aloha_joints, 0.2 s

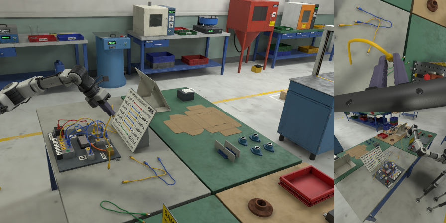R joints -53 107 69 89 -89 -80 -76, 869 32 432, 58 -10 -81, 46 -79 42, 13. Torso joints 679. Base. Camera 650 -1139 1003, 35 83 -43, 93 -36 5
[-0.927, 1.869, 1.202, 1.549, -1.557, -1.392, -1.333, 0.11, 0.679, 0.000, 0.000, 0.000]

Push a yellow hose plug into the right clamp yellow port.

[-0.915, 1.891, 1.224, 1.546, -1.537, -1.421, -1.200, 0.00, 0.679, 0.000, 0.000, 0.000]
